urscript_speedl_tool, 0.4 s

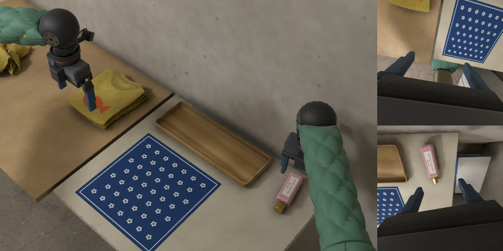R 275 1009 725, -1 100 -1, 87 0 -50, 80. L -297 864 879, 0 100 0, 74 0 -68, 110. Camera 1156, -1 75 67, 100 1 0

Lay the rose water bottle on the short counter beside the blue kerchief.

speedl(in_tool([0.064, -0.053, 0.154, -0.01, 0.01, -0.08]), a=5) # right
rq_move(70) # right
speedl(in_tool([0.001, -0.001, 0.000, 0.00, 0.00, 0.00]), a=5) # left
rq_move(0) # left
